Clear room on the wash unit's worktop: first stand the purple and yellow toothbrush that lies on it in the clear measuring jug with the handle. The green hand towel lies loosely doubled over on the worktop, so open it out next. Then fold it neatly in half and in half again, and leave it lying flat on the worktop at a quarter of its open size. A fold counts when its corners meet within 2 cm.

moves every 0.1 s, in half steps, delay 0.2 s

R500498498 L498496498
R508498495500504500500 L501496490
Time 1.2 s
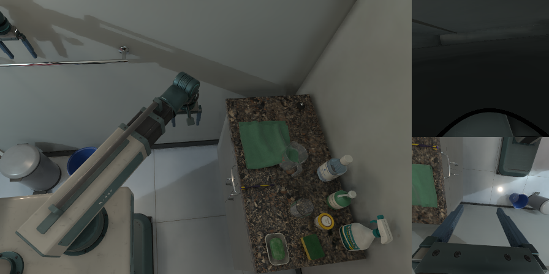C564 R494725373500600500401500490080e480662352 L321725449500600500599500511080e323662423

R521498490500512500500 L501496480
R531496486500518500500 L502496470
R537496485500522500500 L503496464
R545498481500524500500 L503496460
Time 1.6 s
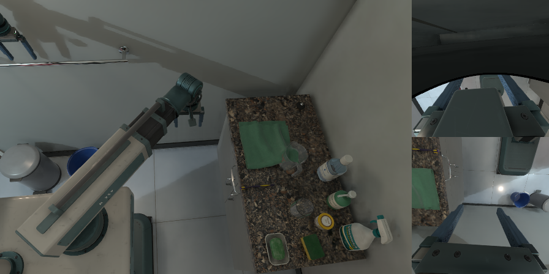C564 R497725372500600500400500496080e482662351 L321725446500600500599500511080e323662422

R550498480500526500500 L503496458
R552498478500528500500 L503496456
R554498476500528498500 L503496454
R556496476500530498500 L504496452
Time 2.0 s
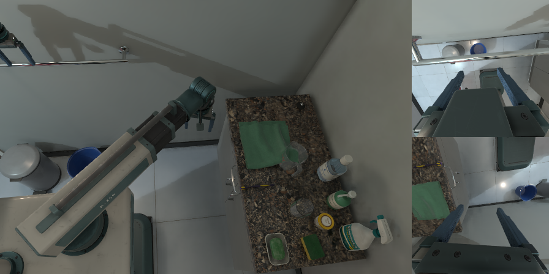C564 R508725368499600500401499515080e490662349 L322725438500600500599500511080e324662413

R560496474500532500500 L504498448
R562498473500534500500 L504498446
R564498473500536498500 L504498446
R564496475500534498500 L506498446
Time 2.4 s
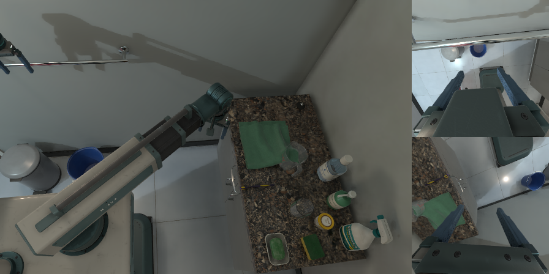C564 R521725363499600500408500538080e501662346 L323725427500600500599500511080e325662403

R564496473500536500500 L506498444
R564498471500536500500 L506498444
R564498471500536500500 L506498442
R562496473500536500500 L506498444
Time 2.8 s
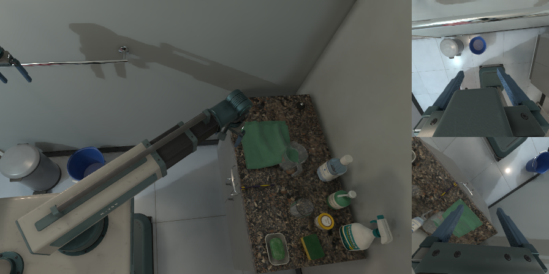C564 R535725357500600500421500562080e514662342 L324725415500600500599500511080e326662392

R562496473500536498500 L504498446
R564496473500534498500 L504498446
R562496473500532500500 L504498448
R560496474500532500500 L504498450
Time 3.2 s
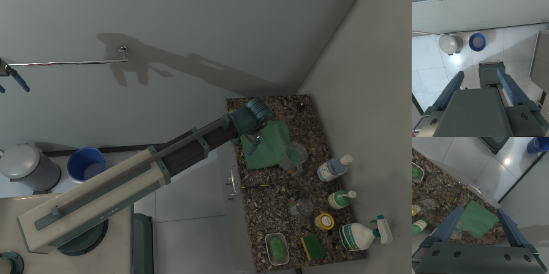C564 R549725351500600500441500581080e527662338 L325725404500600500599500511080e328662380

R556496478500532500500 L504498452
R552496480498530500500 L504498452
R548496479498528498500 L503498456
R545496481500526498500 L503498460
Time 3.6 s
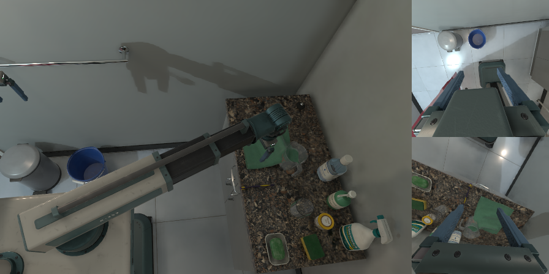C564 R563725346499600500463499593080e539662334 L327725393500600500599500511080e329662369

R544496481500522500500 L503498462
R539496483500520500500 L503498464
R535496487500520500500 L503498466
R523496490500514498500 L500498476
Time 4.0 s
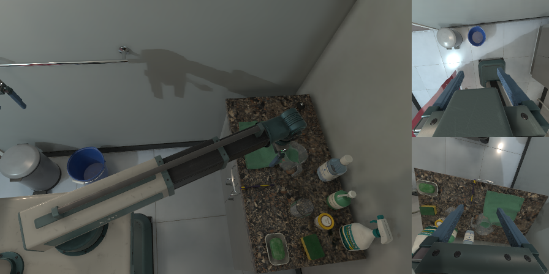C564 R573725342500600500481500598080e549662332 L328725384500600500599500511080e330662360

R508496495
hold
R498496500500500500500
hold
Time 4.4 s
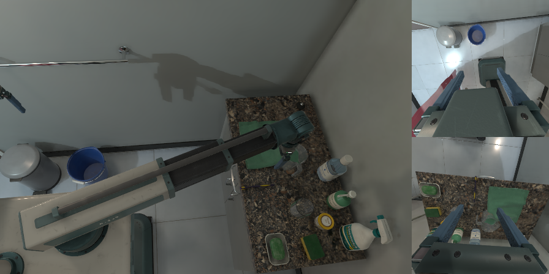C564 R578725341500600500489500599080e554662330 L328725381500600500599500511080e331662356

hold
R496496498
R494496498 L498498498
hold
hold
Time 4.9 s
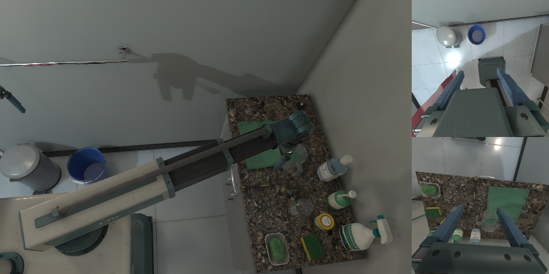C564 R578725341500600500489500599080e554662331 L328725381500600500599500511080e331662356

hold
R498500498 L498500498
R498508498e500510498 L498508498e500510500
R498518498e500522498 L498520498e500522500
R498530498e500534498 L498532498e500534500
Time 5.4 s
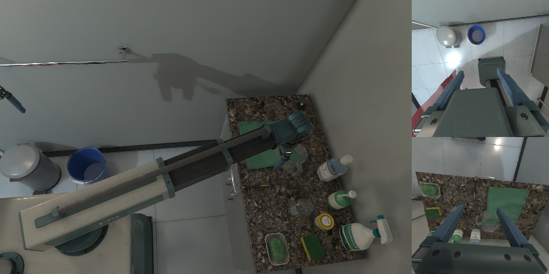C564 R577726341500600500489500599080e554663330 L328726381500600500599500511080e331663356

R498540498e500540500 L498542500e500540500
R498550498e500544500 L498552500e500544500
R498554498e500544500 L498556498e500544500
R498554498e500544500 L498556498e500544498
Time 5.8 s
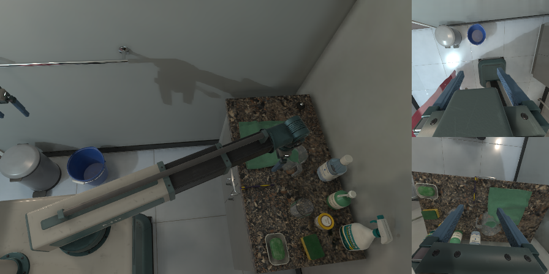C564 R577733341500600500489500599080e554669330 L328733381500600500599500511080e331669356

R498552498e500542500 L498554498e500542500
R498552500e500544500 L498554498e500544500
R498554500e500544500 L498556498e500544500
R498554498e500544500 L498554498e500544500
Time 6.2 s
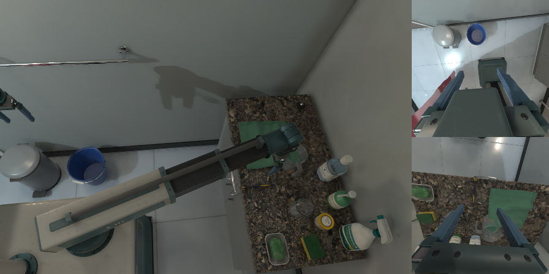C564 R577743341500600500489500599080e554679330 L328743381500600500599500511080e331679356

R498552498e500542498 L498554500e500542500
R498554498e500544500 L498554500e500544500
R498554500e500542500 L498556498e500542500
R498552498e500542500 L498554498e500542498
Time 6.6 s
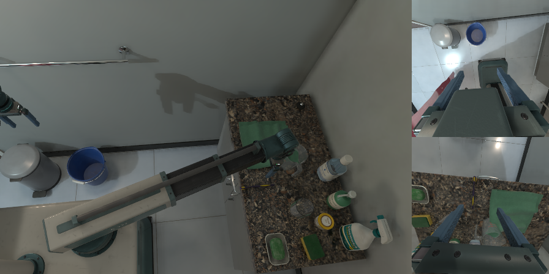C564 R577753341500600500489500599080e554689330 L328753381500600500599500511080e331689356

R498554498e500542500 L498554498e500542500
R498552498e500544500 L498554498e500544500
R498550500e500542500 L498552498e500542500
R498546500e500542500 L498546500e500542500
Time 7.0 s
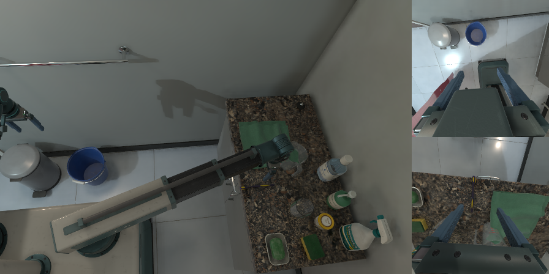C564 R577764341500600500489500599080e554699330 L328763381500600500599500511080e331699356

R498536498e500538500 L498536500e500538500
R498520498 L498522498
hold
hold
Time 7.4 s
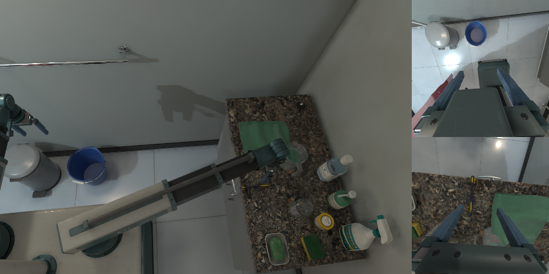C564 R577772341500600500489500599080e554709330 L328772381500600500599500511080e331709356

hold
hold
R506498500502494498500
R516498501506486496497
R520496501506482494500
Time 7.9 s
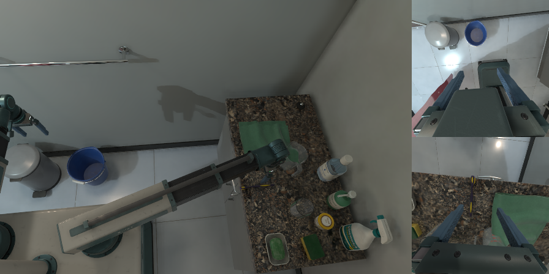C564 R577773341500600500489500599080e554710330 L328773381500600500599500511080e331710356

R522496502506480494495
R522496502508478495505
R524496502509478493490
R526494502509476493497
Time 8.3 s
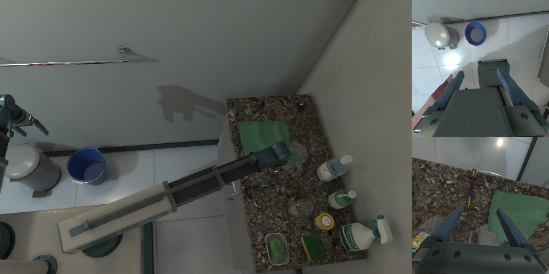C564 R582773341503600504477496597080e556710329 L328773381500600500599500511080e331710356

R526494504511474493494
R530494504511472491500
R532492502511470491490
R532492504511470491495
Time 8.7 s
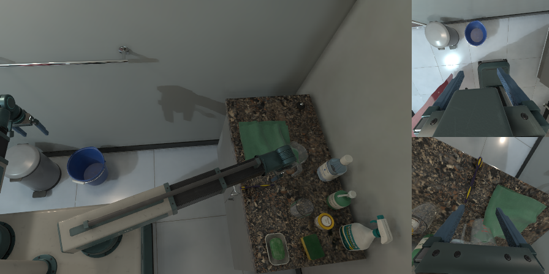C564 R588772342507599512459491591075e560710325 L328773381500600500599500511080e331710356

R530490504511470491492
R532490504513468491500
R534488504513468491495
R534488504511468491500
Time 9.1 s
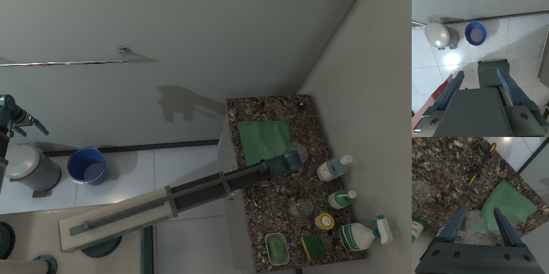C564 R595771343509597522438488578065e565710321 L328773381500600500599500511080e331710356

R532488504511468491491
R532486504513468489500
R532486504513468491497
R530486504511468491500
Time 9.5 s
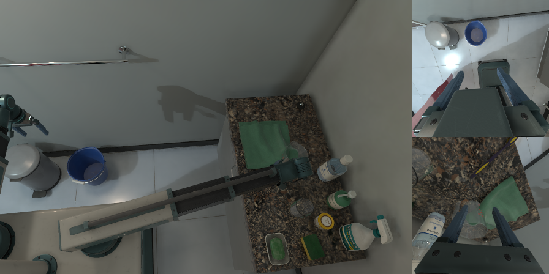C564 R603769345509594533420487559058e573710317 L328773381500600500599500511080e331710356

R530486504511468491497
R528484504513470491500
R528484504513472491500
R528486504511472493500
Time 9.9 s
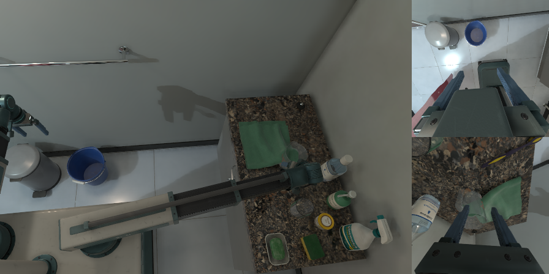C564 R610767346506590542407489536052e582710313 L328773381500600500599500511080e331710356

R526486504509472493495
R524486504509474493500
R522486502509478493500
R520486499509480493500
